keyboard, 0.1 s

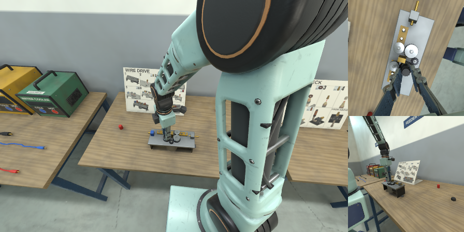R -40 558 352, 0 100 -1, 44 -1 -90, 25. Base. Camera 692, 0 76 65, 100 0 0

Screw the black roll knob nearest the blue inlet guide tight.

> z11
